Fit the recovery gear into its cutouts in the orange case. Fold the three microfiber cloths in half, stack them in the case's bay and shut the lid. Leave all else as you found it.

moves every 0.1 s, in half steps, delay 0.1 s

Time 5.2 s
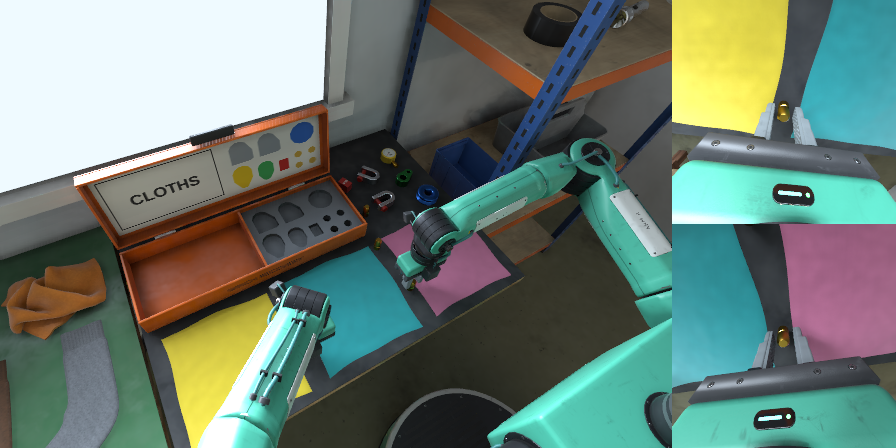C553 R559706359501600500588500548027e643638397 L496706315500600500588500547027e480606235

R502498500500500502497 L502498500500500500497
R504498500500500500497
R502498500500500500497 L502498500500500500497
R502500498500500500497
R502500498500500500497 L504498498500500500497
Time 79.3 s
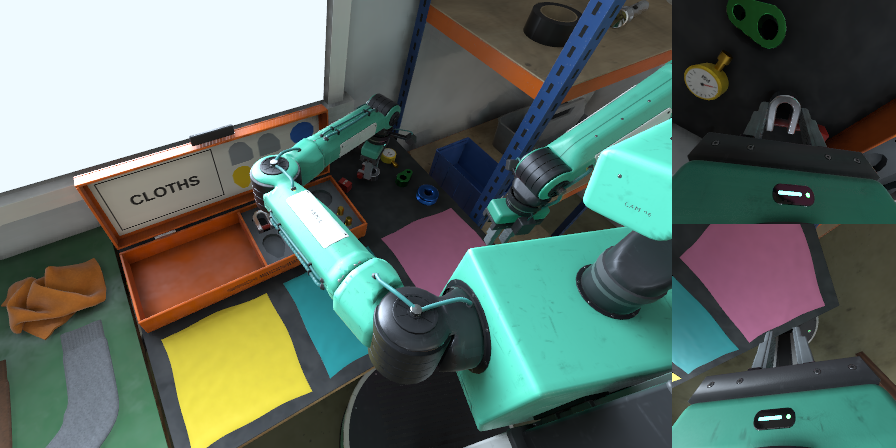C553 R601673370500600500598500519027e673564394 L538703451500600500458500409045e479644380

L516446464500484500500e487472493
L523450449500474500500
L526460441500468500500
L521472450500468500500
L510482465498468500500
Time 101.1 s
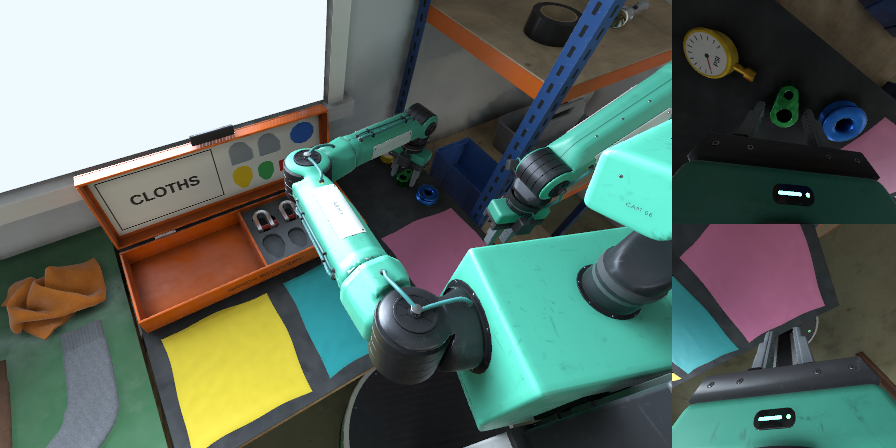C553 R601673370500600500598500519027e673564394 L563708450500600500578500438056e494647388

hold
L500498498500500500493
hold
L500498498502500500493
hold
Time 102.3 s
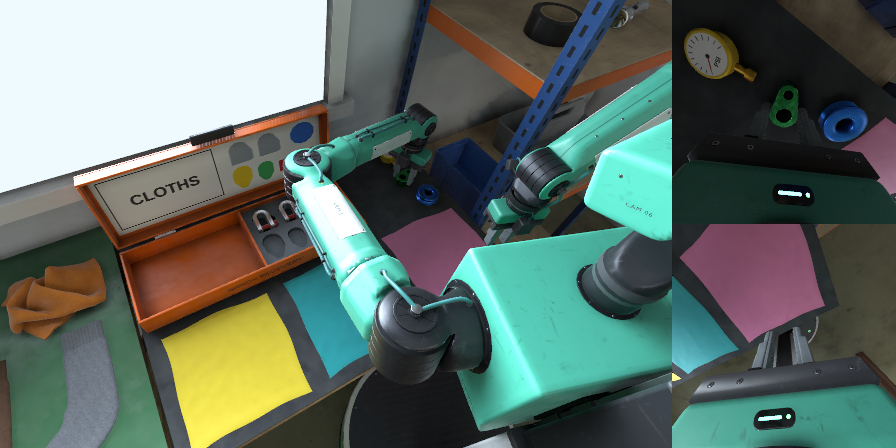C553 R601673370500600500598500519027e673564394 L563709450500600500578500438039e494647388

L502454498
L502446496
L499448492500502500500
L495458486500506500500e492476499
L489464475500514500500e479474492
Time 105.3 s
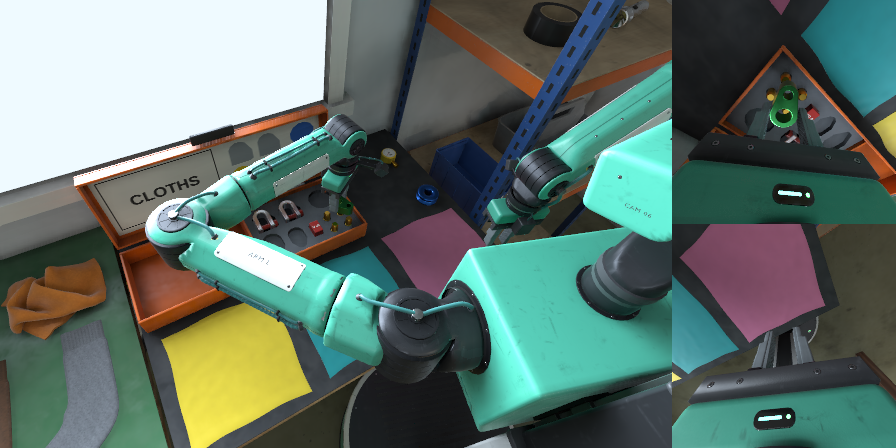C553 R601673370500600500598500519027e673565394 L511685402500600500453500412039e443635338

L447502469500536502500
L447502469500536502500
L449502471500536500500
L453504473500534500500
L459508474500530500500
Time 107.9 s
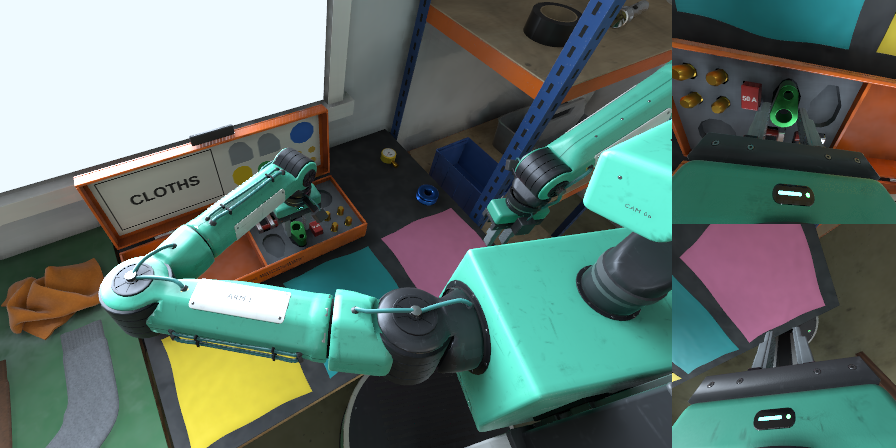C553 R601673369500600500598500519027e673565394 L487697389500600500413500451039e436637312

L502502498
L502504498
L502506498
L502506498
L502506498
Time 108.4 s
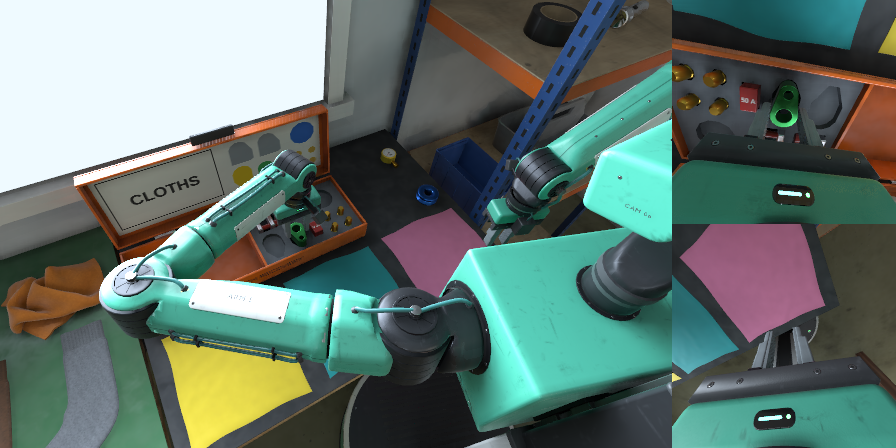C553 R601673369500600500598500519027e673565394 L487699389500600500413500451039e436637312

L500506498
L502506498
L502506498
hold
hold
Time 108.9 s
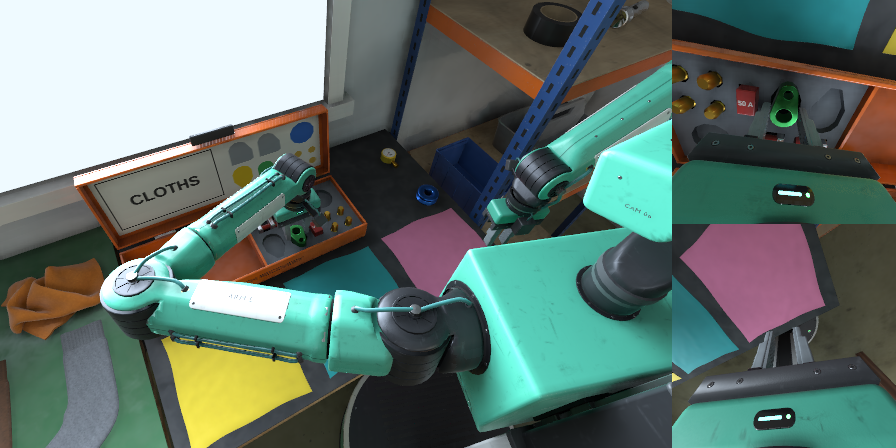C553 R601673369500600500598500519027e673565394 L486701389500600500413500451039e436638311

hold
L502498500500500500514
L502498500500500500508
hold
hold
hold
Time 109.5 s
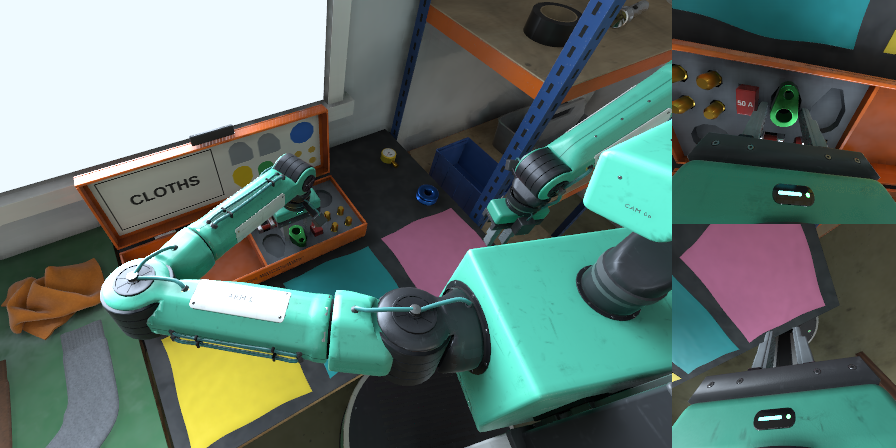C553 R601673369500600500598500519027e673565394 L486701389500600500413500451047e436638312

hold
L502482498
L502466498
L502456498
L504454500500500500504
L513462505500494500500
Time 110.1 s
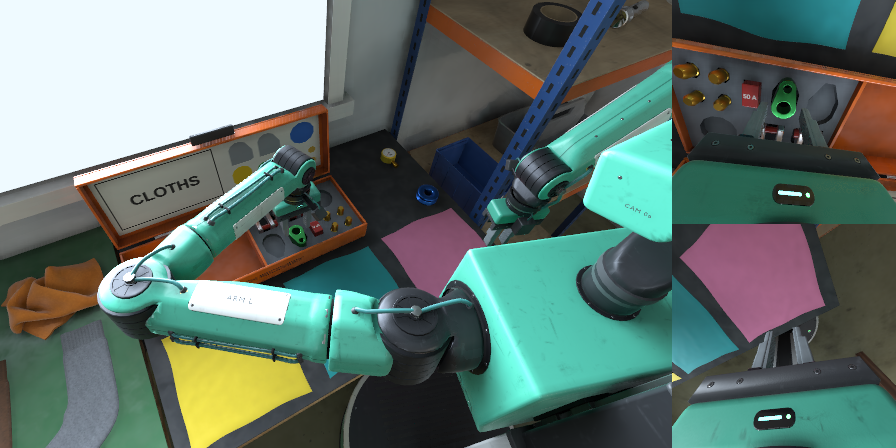C553 R601673369500600500598500519027e673565394 L486694389500600500413500451050e436637311

L523474508500488500500
L536482514500482500500
L548484521500474500503
L559486528500468500500e515494567
L566488531500466500504
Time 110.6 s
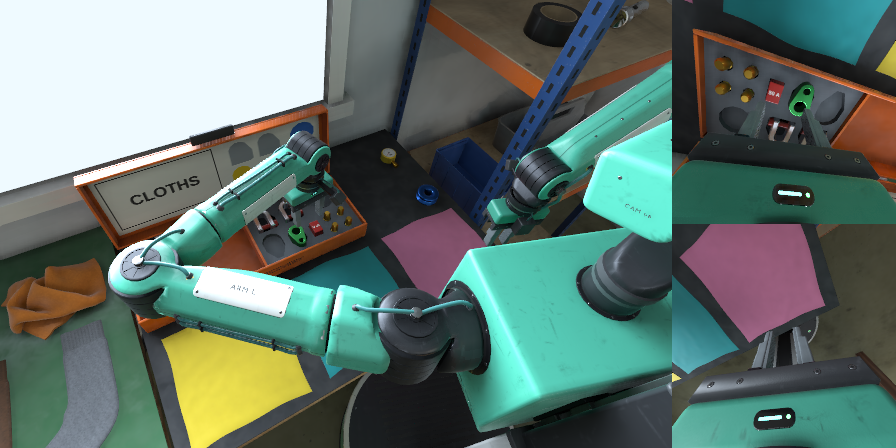C553 R601673369500600500598500519027e673565394 L495688393500600500423500436054e437636319

L568490531500464500500
L570494531500464500503
L568496531500466500500
L563496530500468500503
L563496528500470500500
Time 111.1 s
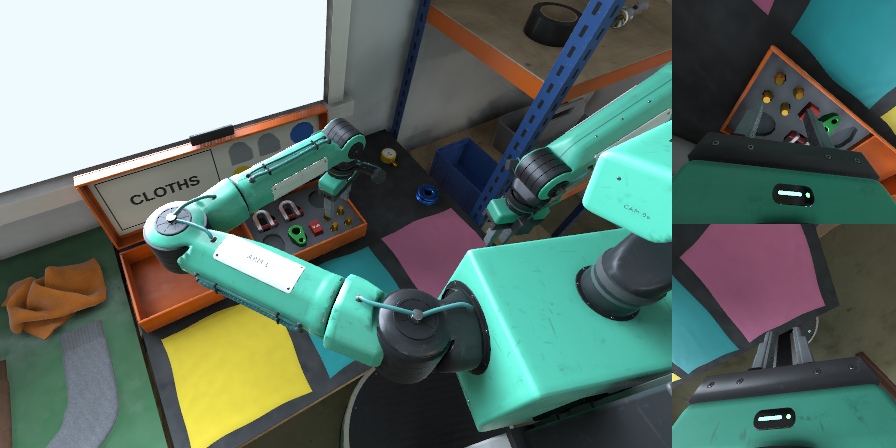C553 R601673370500600500598500519027e674565394 L513687403500600500448500414064e444636339

L563498528500472500503
L565498527500472500500
L567498529502472500504e543496564
Re500502504 L567500529502472500500
L567498529500472500503
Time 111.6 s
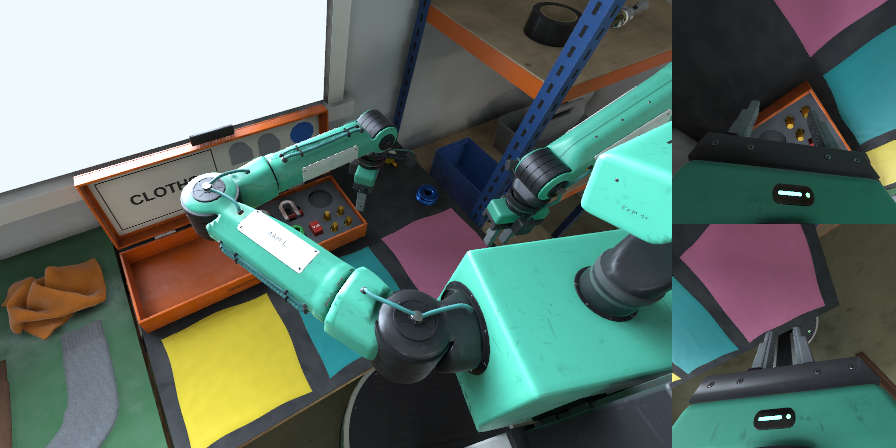C553 R601673369500600500598500519027e674565393 L531687411500600500474500404071e454636356

L567500529500470500500
L566502531500472500500
L566500533502472500500
L568502531502472500504
L569502529500472500500
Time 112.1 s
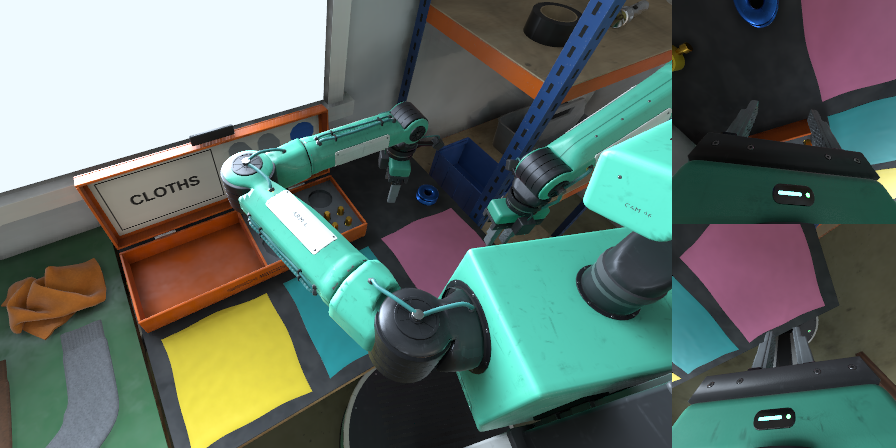C553 R601673370500600500598500519027e673565394 L549687420500600500501500400078e468636372

L567502529500472500500
L565504529502474500500
L563506530502474500500
L561512528502474500500
L559520526500476500500
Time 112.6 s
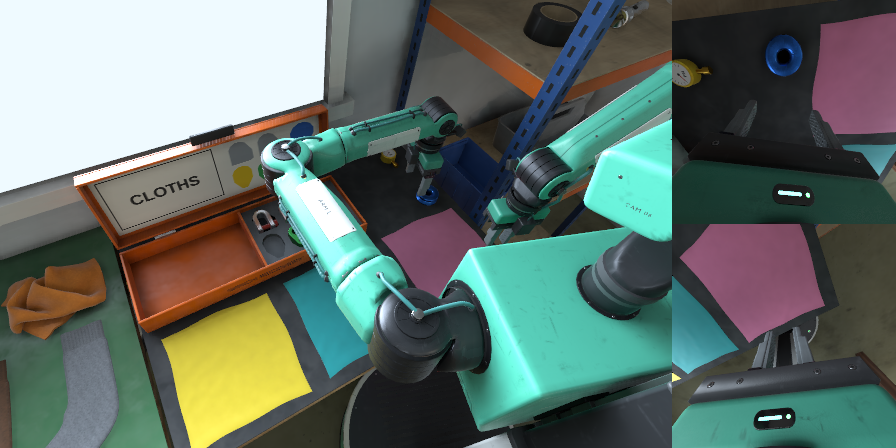C553 R601673370500600500598500519027e673565394 L567689429500600500527500404078e484637384

L555524522500478498500
L544524518502482498500e544510519
L532518513502486500500
L521508508502490500500
L508504501
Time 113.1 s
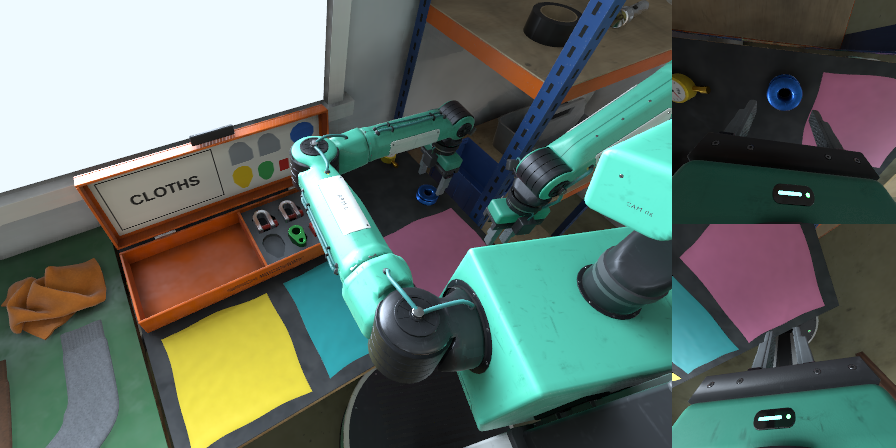C553 R601673370500600500598500519027e673564394 L579695434500600500543500410078e497640390

hold
L500498498
hold
L500500498500500500503
L500514498
L502530500500500500495
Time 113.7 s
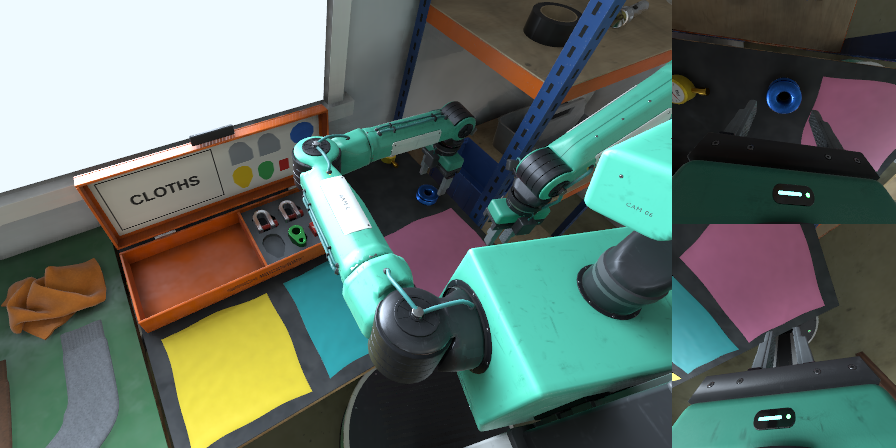C553 R601673370500600500598500519027e673564394 L580696435500600500545500411081e498641390

L504536500
L502536500
L500536500
L500532500
L500518498
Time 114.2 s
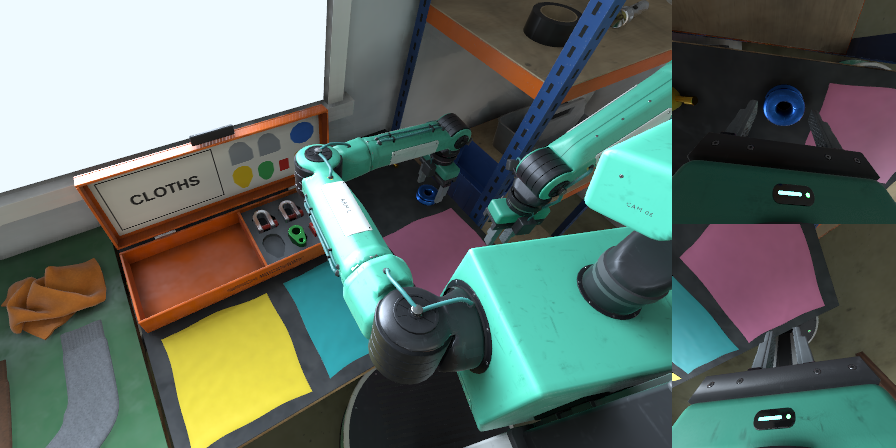C553 R601673370500600500598500519027e673565394 L581705435500600500545500411076e499646390

L498506498500500500503
hold
L500498498500500500496
hold
hold
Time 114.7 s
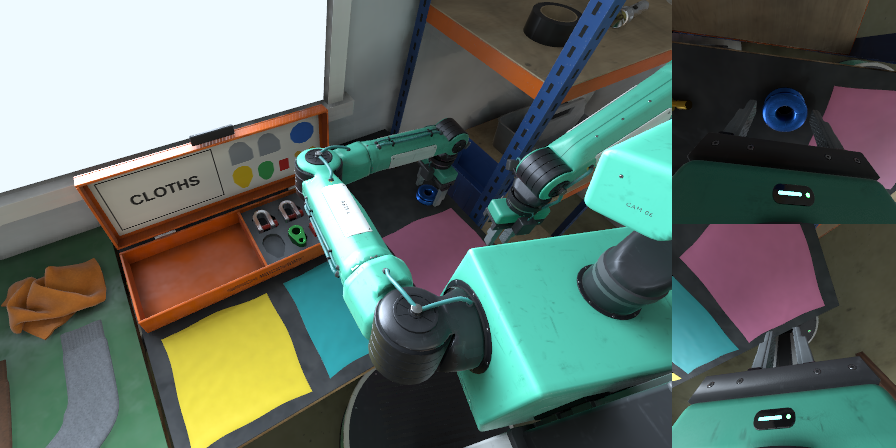C553 R601673370500600500598500519027e673564394 L581708435500600500545500411075e500648390

hold
hold
hold
L498498496
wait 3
L500500498500500500494
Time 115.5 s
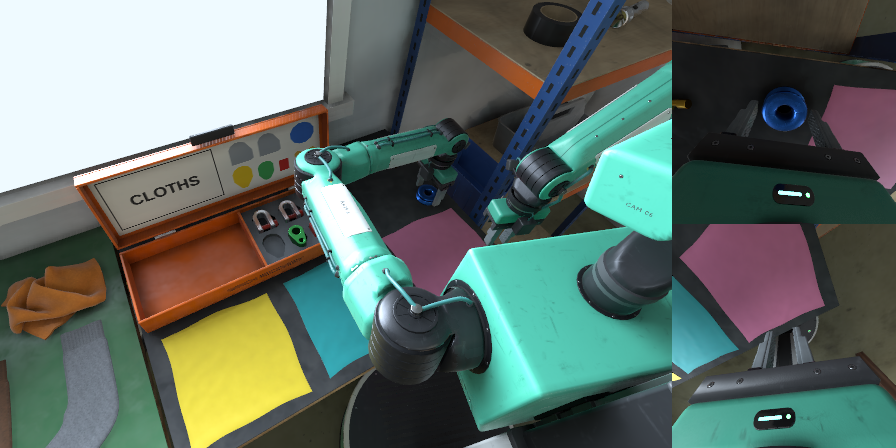C553 R601673370500600500598500519027e673564394 L580708435500600500545500411075e499648390

hold
hold
hold
L500498498500500500493
hold
L500498500500500500493
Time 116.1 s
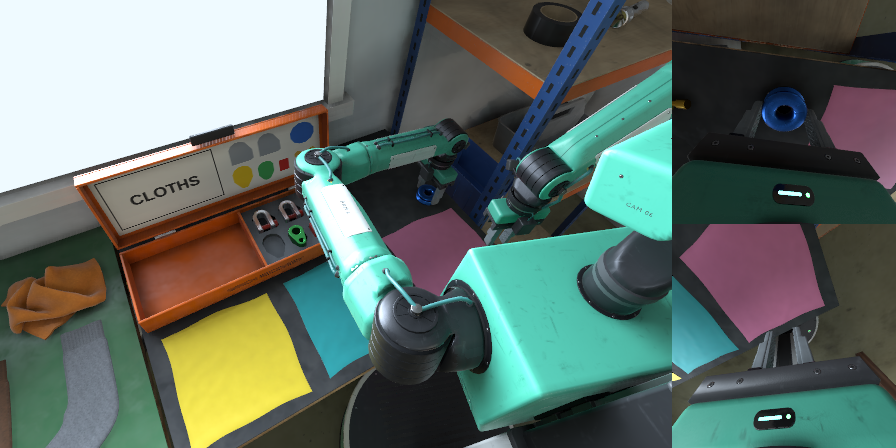C553 R601673370500600500598500519027e673564394 L580708435500600500545500411062e499648390

hold
L500498498502500500493
hold
hold
L500498498
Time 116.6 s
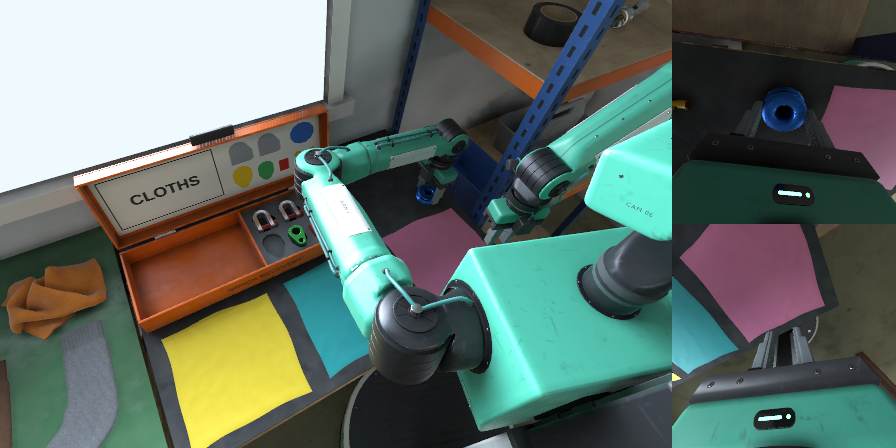C553 R601673370500600500598500519027e673564394 L580708435500600500545500411061e499648390

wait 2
L500484498
L500468498
L498452496e496474502
L495444494e492468501
L491448493500498500500e490472499
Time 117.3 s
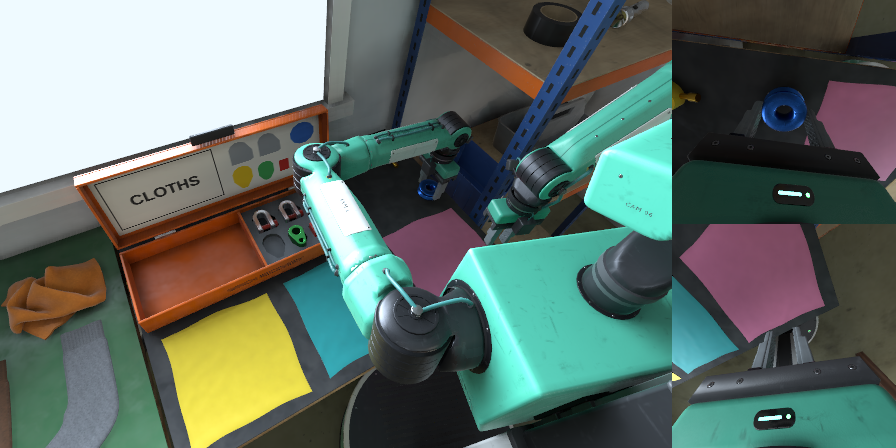C553 R601673370500600500598500519027e673565394 L580701435500600500545500411061e499645390

L485460492500494500500
L473468491500488500500
L463472488500480500500
L454474485500474500500
L448476481500470500500
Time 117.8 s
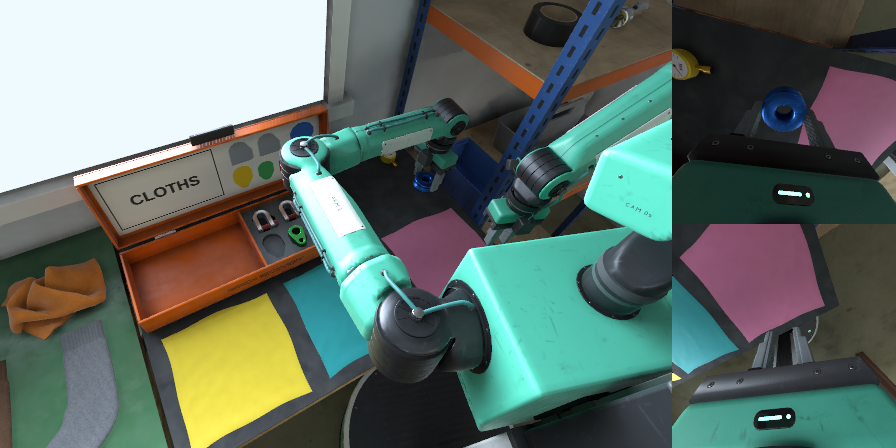C553 R601673370500600500598500519027e674565394 L573691432500600501555500417061e493639388

L442478480498466500500
L438482480498464500500
L440488484500464500500e453490471
L444492486500464500500e459494472
L446494486500468500500e459500470
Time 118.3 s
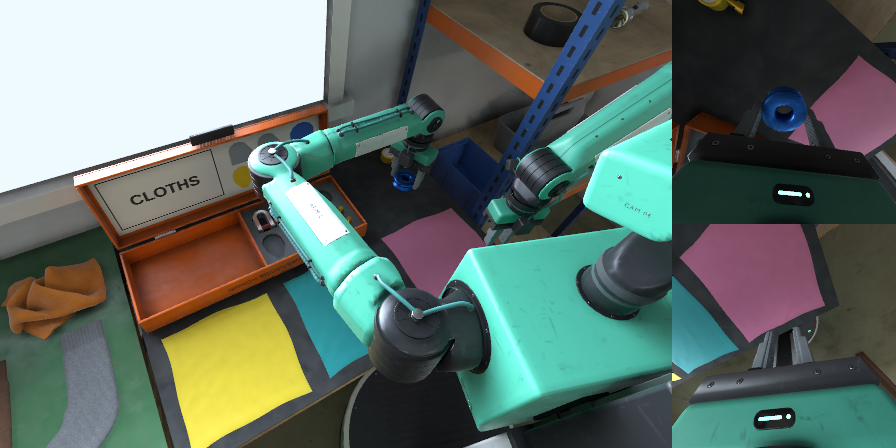C553 R601673370500600500598500519027e674565394 L557687428500600500580500439061e479637380

L448496485500470500500
L450498485500472500500
L450496485500472500500
L450496485500472502500
L452494487500472502500
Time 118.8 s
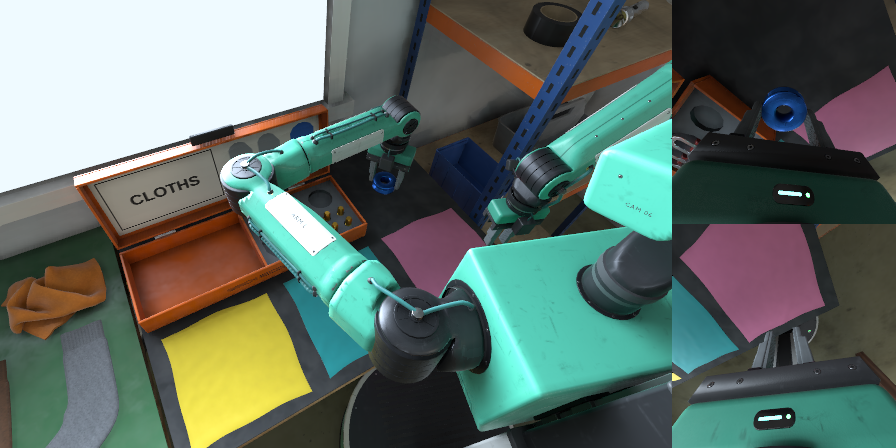C553 R601673370500600500598500519027e673565394 L542687424500600500594500465061e467638371

L454496487500472500500
L452496487498472500500
L451496489498472500500
L449496491500474500500e473492469
L449496491500472500500
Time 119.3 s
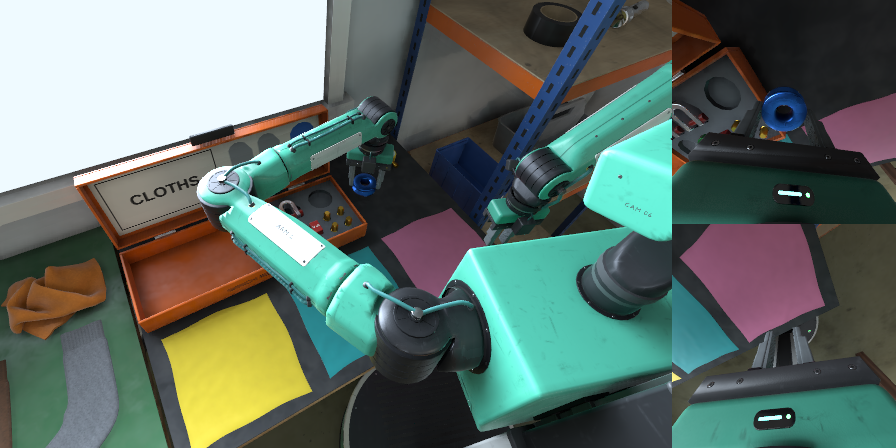C553 R601673370500600500598500519027e673565394 L529687421500600500600500491061e459638363

L451496491500472500500
L449498491500472500500
L447498493500472502500
L439500498500468502500
L434506501500466500500
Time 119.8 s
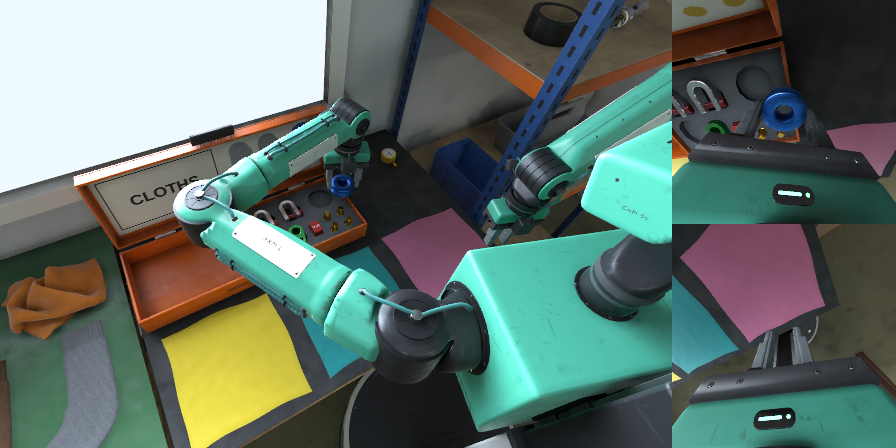C553 R601673369500600500598500519027e674565393 L514686420500600500598500518061e451637353

L440512500502470500500
L452518501502478502500
L474526499500488502500
L492532499e500506498
L500530500
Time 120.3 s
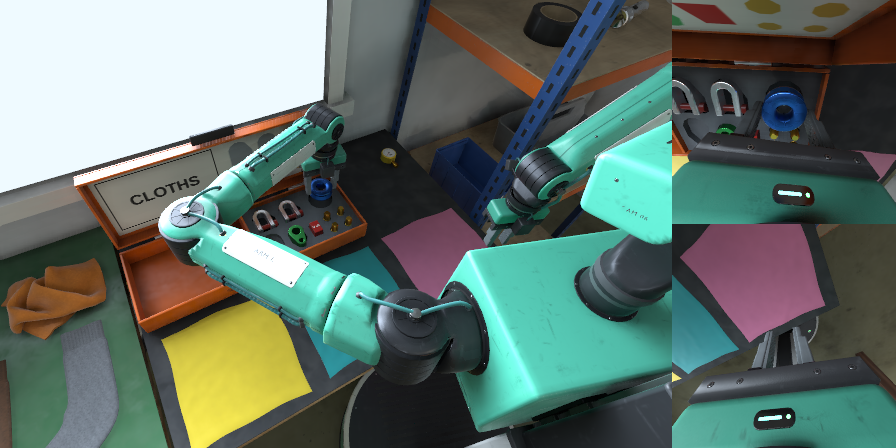C553 R601673369500600500598500519027e674565393 L501693420500600500592500538061e447639345

L502522500
L502512498
hold
hold
hold
hold
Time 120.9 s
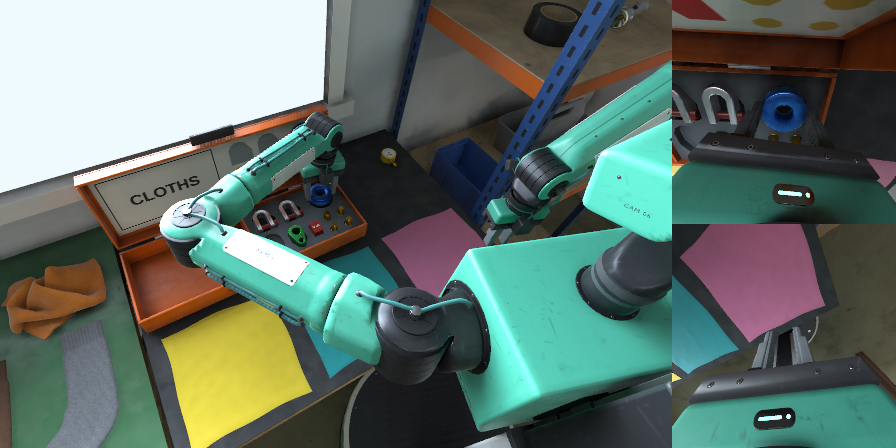C553 R601673369500600500598500519027e673565394 L501697420499600500592501538061e447641345

hold
L504496500
hold
L504496500
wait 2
L502498498
L500500496
L502502496
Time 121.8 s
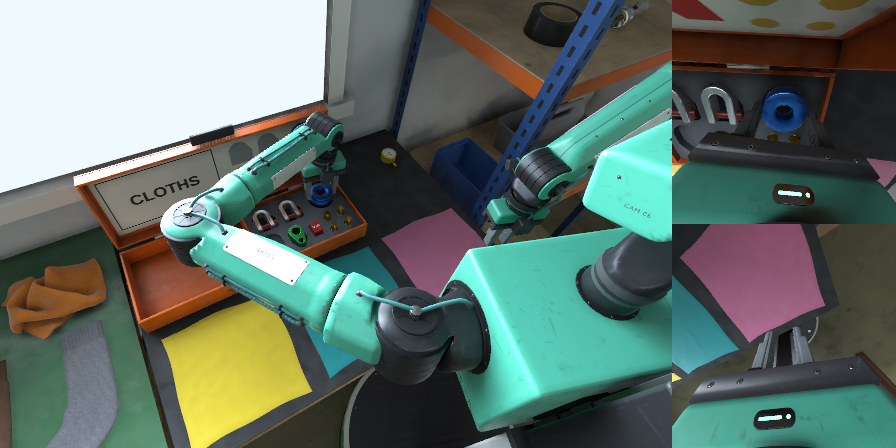C553 R601673369500600500598500519027e673565394 L501697421499600500592501538061e447641345

L504504498
L504506500
L502506498
L502506498
L502506498
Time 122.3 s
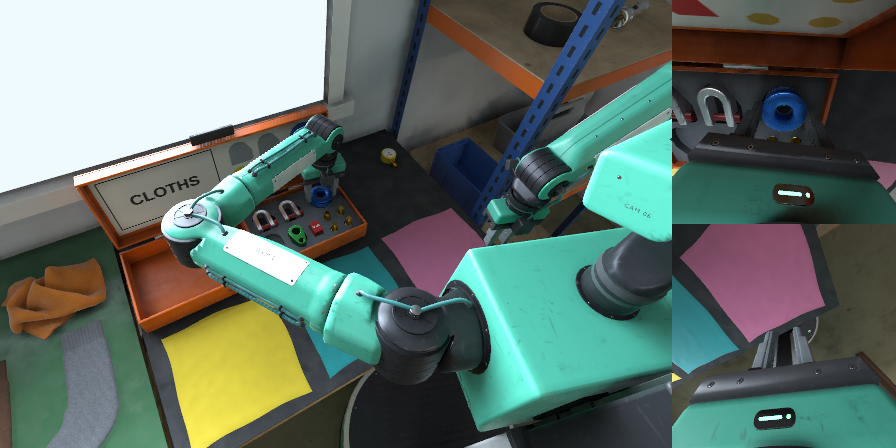C553 R601673370500600500598500519027e673565394 L501699420499600500592501538061e447641345

L502506498
L502506500
hold
hold
hold
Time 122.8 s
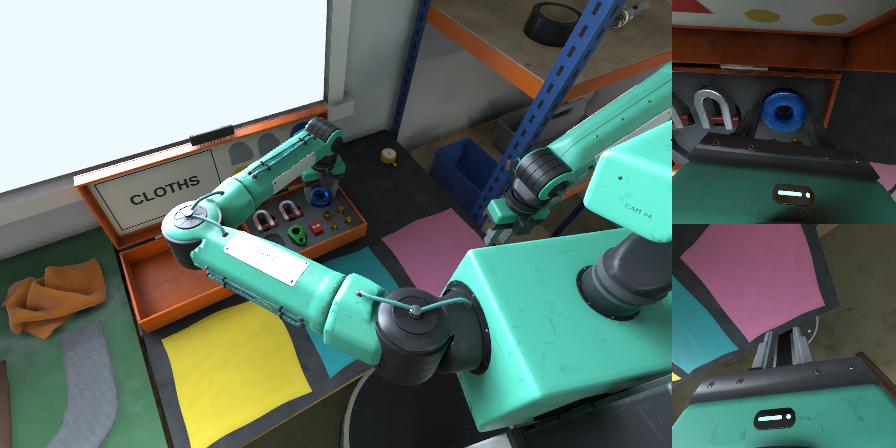C553 R601673369500600500598500519027e673565394 L501701420500600500592500538061e447642345

L500500498
L500500498500500500514
L500500500500500500508
hold
hold
hold
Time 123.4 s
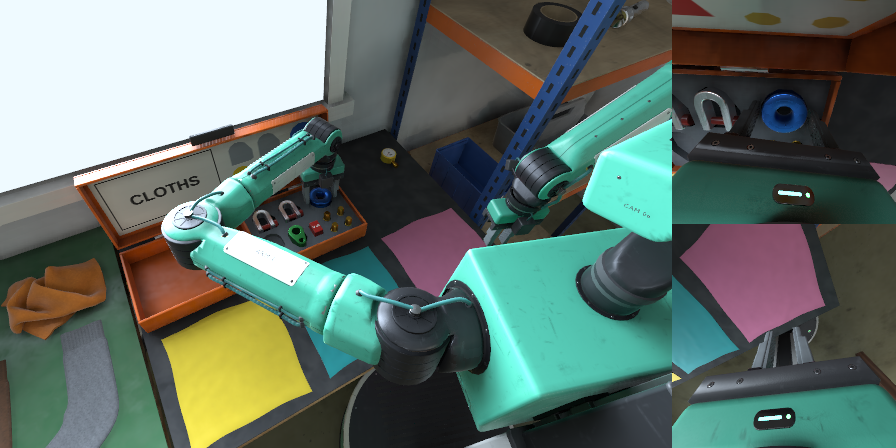C553 R601673369500600500598500519027e673565394 L501701421500600500592500538069e447642345

hold
L502480496
L504464496
L506456495
L508456499
L523464508
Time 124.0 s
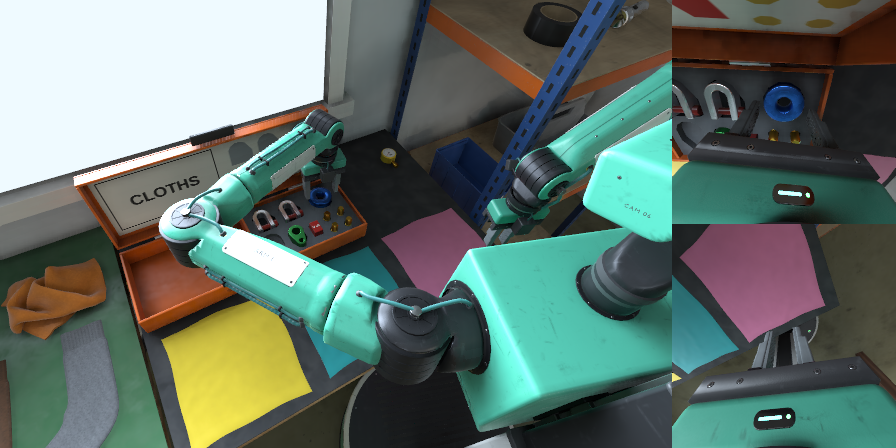C553 R601673369500600500598500519027e673565394 L501694420500600500592500538069e447640344

L544476519500498500503
L566484533e536490561
L581488540500500500495
L591490541
L593490543
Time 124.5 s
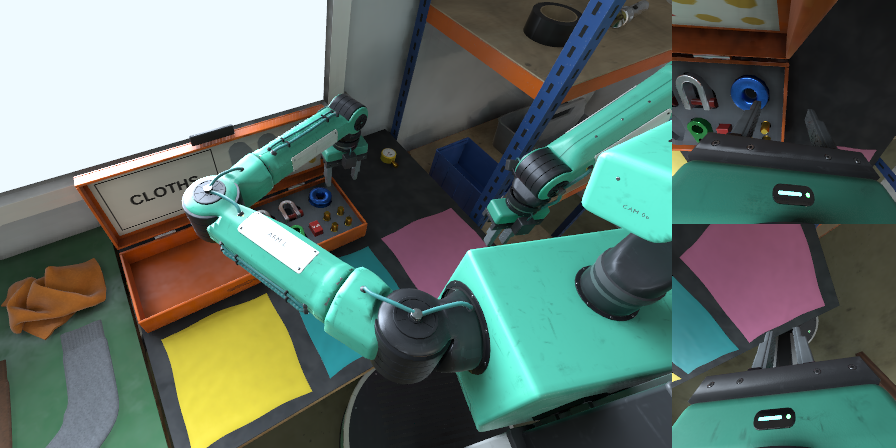C553 R601673370500600500598500519027e674565394 L517689428500600500592500539066e454638356

L583494542
L571496543
L561500546500498500500
L556504552500496500503e564498554
L553506561502494500500e563496548
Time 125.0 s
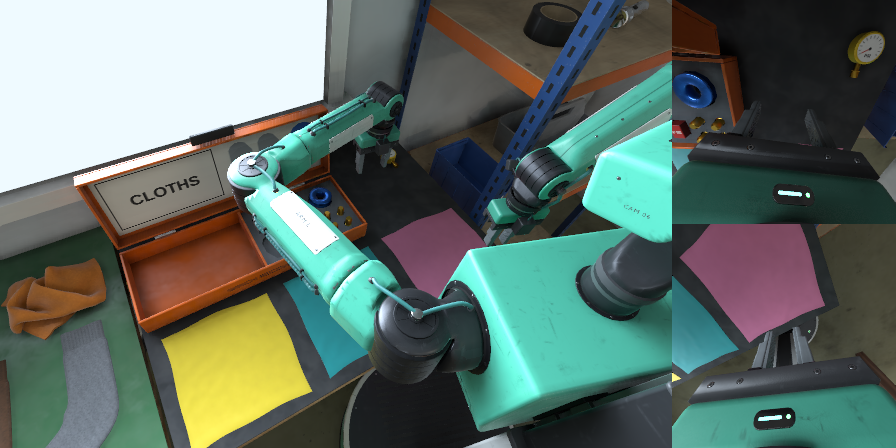C553 R601673369500600500598500519027e674565393 L537688441500600499592500540067e470639374

L549506565502494500495
L545510566
L539512566502498500500
L533514567502496500500
L527516566
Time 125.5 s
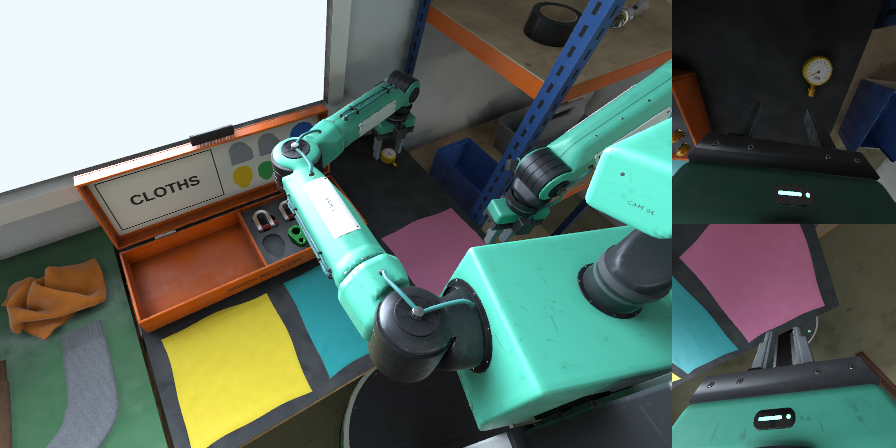C553 R601673370500600500598500519027e673564394 L550691460500600499590500543064e489639386

L520518560
L514516553502498500500
L508512539
L506508523
L501504510502500502500
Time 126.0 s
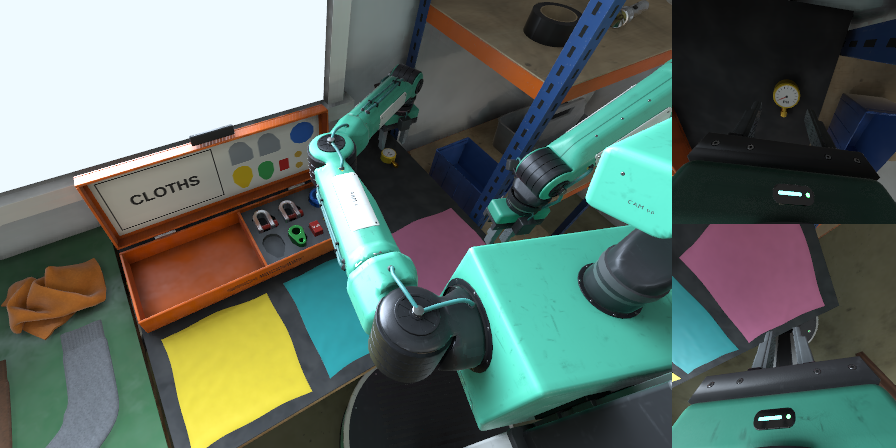C553 R601673370500600500598500519027e673564394 L554696474500600499589500545064e506640393

L500500502
hold
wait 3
L498498498
L498500498
hold
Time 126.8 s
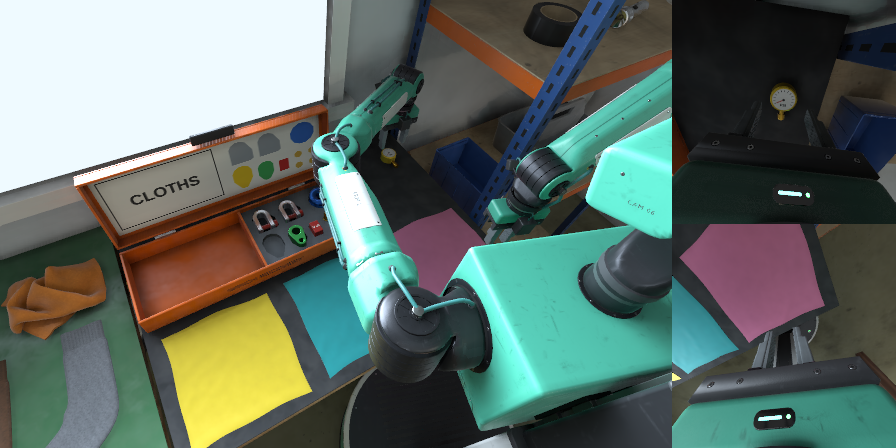C553 R601673370500600500598500519027e673564394 L555696475500600500589500545064e509640394

hold
hold
L500512498500498500503
L500528498
L500536498500498500494
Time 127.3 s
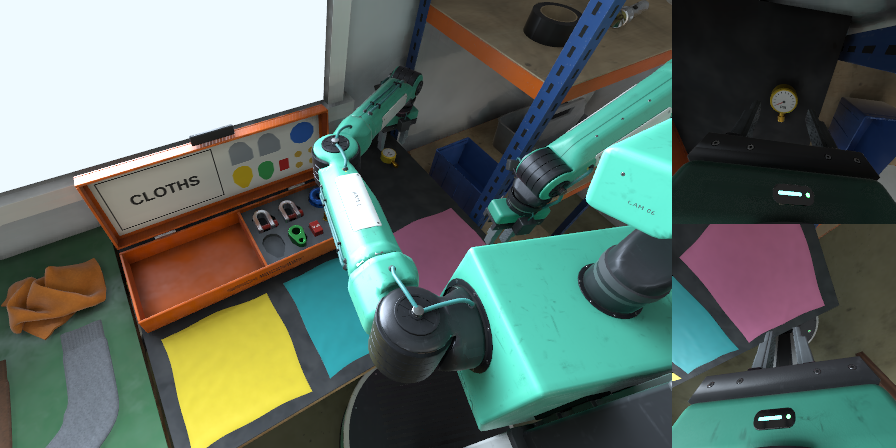C553 R601673369500600500598500519027e673564394 L554699475500600500589500546067e509641394

L500534498500498500493e508512501
L500534496500498500500
L500528496502498500500
L498516498502498500500
hold
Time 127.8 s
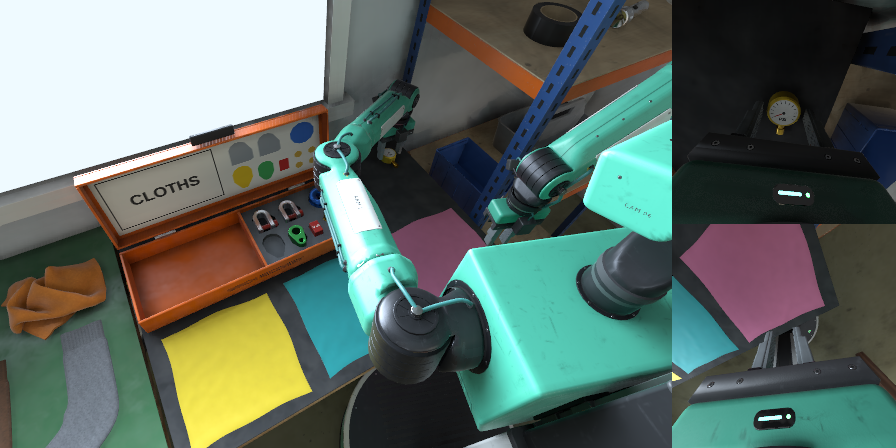C553 R601673370500600500598501519027e674565393 L554708475500600500588500547060e509645394

L500498498
hold
hold
hold
L500498498500500500494
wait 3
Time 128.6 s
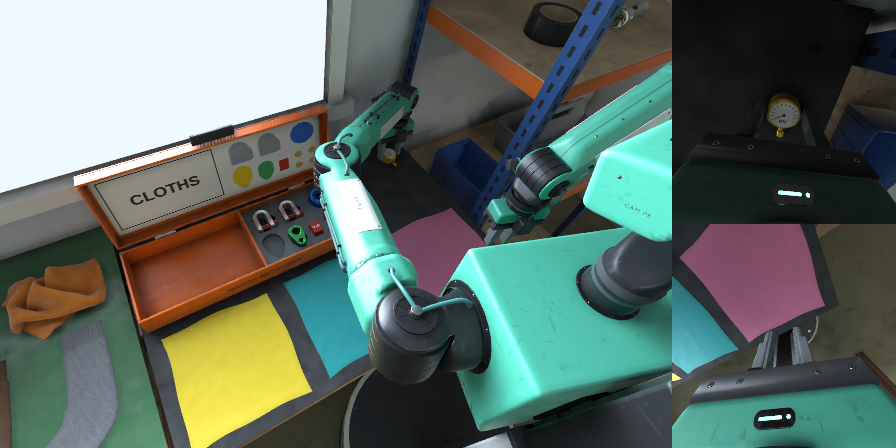C553 R601673370500600500598500519027e674565393 L554708475500600500588500548054e509646393

L500498496500500500493
hold
L500498498500500500493
hold
L500498498500500500493
hold
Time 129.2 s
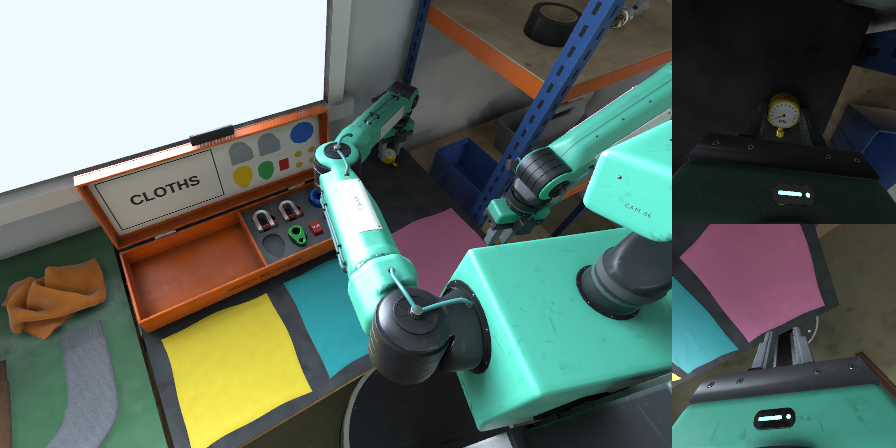C553 R601673370500600500598500519027e674565393 L554708475500600500588500548047e509646394

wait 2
L500480498
L500460496
L499446492
L496440484
L493442469
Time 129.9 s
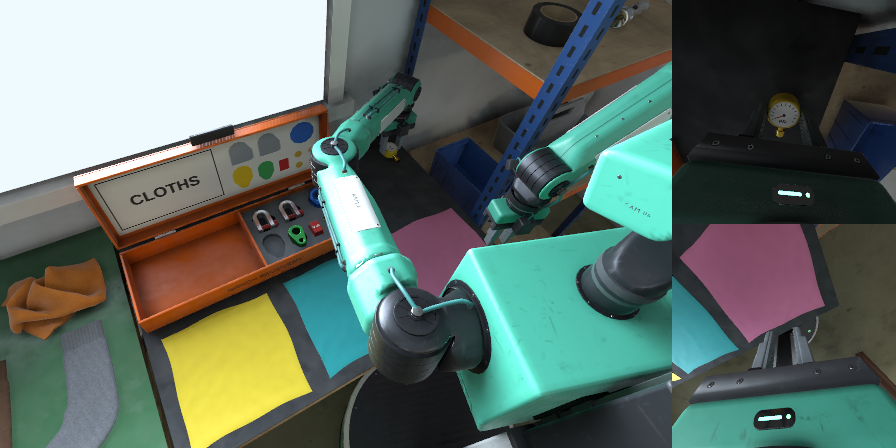C553 R601673370500600500598500519027e674565393 L554700474500600500588500548047e508643393

L489450449
L480458428e427484471
L473466412e416486463
L466476407e417494458
L463482413e425500458
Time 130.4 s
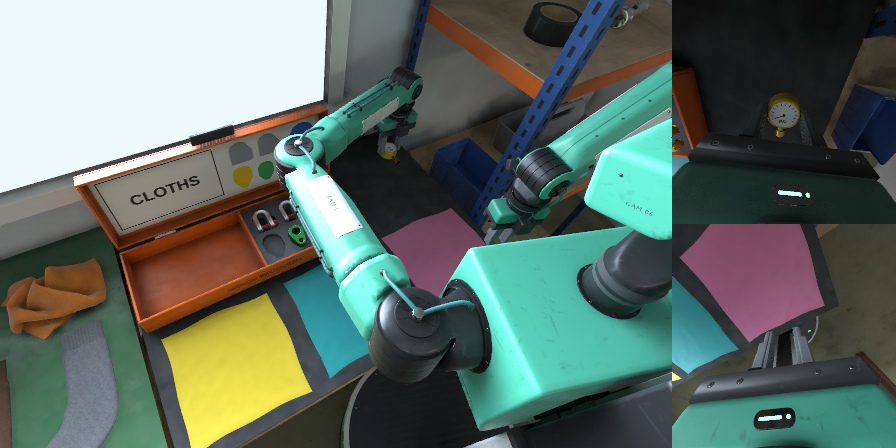C553 R601673369500600500598500519027e673564394 L549688457500600501588500548047e490637387

L458488424e433500459
L454492428
L449492431
L442492430
L440494430
